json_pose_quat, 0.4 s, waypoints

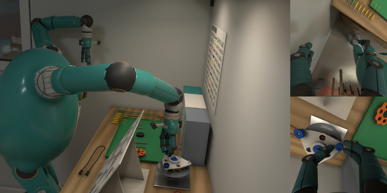R 450 -384 99, 0 0 -100, 4 100 0, 23, tips 0 -21 145, 12 20 147, -12 20 147. L 253 376 299, 0 0 -100, 0 -100 0, 126, tips 0 75 145, 12 -74 147, -12 -74 147. Base. Camera -59 -1386 691, 35 88 -31, 94 -34 7
{"right": {"position": [0.450, -0.384, 0.099], "rotation": [0.001, -0.022, -1.000, 0.000], "gripper": 0.023, "thumb": [0.000, -0.021, 0.145], "index": [0.012, 0.020, 0.147], "middle": [-0.012, 0.020, 0.147]}, "left": {"position": [0.253, 0.376, 0.299], "rotation": [0.001, -1.000, 0.000, -0.001], "gripper": 0.126, "thumb": [0.000, 0.075, 0.145], "index": [0.012, -0.074, 0.147], "middle": [-0.012, -0.074, 0.147]}, "base": [0.000, 0.000, 0.000]}

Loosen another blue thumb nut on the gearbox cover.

{"right": {"position": [0.451, -0.383, 0.100], "rotation": [0.001, -0.005, -1.000, 0.000], "gripper": 0.015, "thumb": [0.000, -0.016, 0.145], "index": [0.012, 0.015, 0.147], "middle": [-0.012, 0.015, 0.147]}}
